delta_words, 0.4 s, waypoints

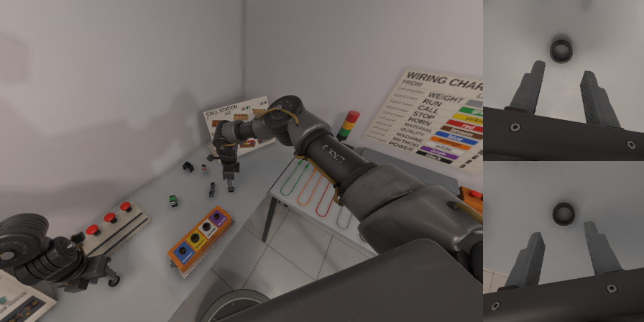R -52 629 492, 1 100 0, 3 0 100, 44. L -437 631 105, 0 100 0, 97 0 24, 40. Base. Camera 1456, 0 71 70, 100 0 0

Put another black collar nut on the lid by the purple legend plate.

R right 1 down 64 ccw 1 tipleft 1 L left 1 down 4 near 1 ccw 1 B500500500
